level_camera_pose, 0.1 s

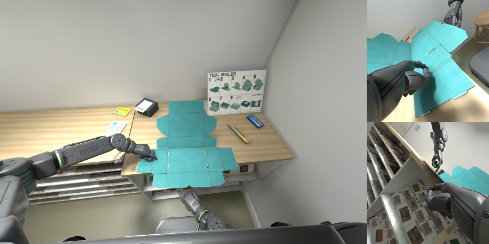R 8 710 121, -25 91 33, -57 -41 71, 0, tips 28 65 79, 24 93 102, 4 33 54, -9 32 49, -19 32 46. L -205 644 306, 2 100 0, -99 2 -14, 0, tips 28 -66 80, 24 -93 101, 5 -34 54, -8 -31 49, -18 -32 45. Base. Head -3 48. Camera 1512, 0 74 67, 100 0 0
R502677280475591533443459571000t500500500i500500500m500500500r500500500l500500500 L449661327502600500401502486000t500500500i500500500m500500500r500500500l500500500 B500500500 E500500

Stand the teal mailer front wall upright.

R497677285475591533443459571000l501500500 L448663326500600500401500487000i499516504 E499500
